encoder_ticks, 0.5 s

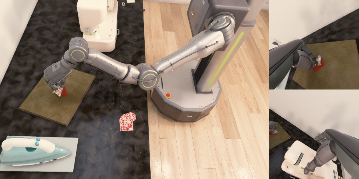R joints 118 -3 39 10 -114 35, 696 140 438, 0 0 -100, 100 0 0, 114, tips 18 -13 147, 25 124 148, 5 125 149, -15 125 145, -33 123 122. L joints 59 38 63 -159 89 -164, 850 497 57, 0 1 -100, -95 -32 0, 0, tips 17 -46 149, 20 -62 150, 8 -54 75, -12 -51 67, -26 -49 61. Torso joints 460. Camera 575 1075 874, -8 -57 -82, -100 0 9
3387,2014,2489,2162,755,2443,114,18,-13,147,25,124,148,5,125,149,-15,125,145,-33,123,122,2721,2479,2769,242,3064,178,0,17,-46,149,20,-62,150,8,-54,75,-12,-51,67,-26,-49,61,460

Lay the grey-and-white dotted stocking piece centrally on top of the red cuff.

3386,2014,2489,2161,755,2443,114,18,-13,147,25,124,148,5,125,149,-15,125,145,-33,123,122,2697,2469,2764,245,3032,178,0,21,-71,140,24,-38,140,8,-54,75,-12,-51,67,-25,-49,61,460
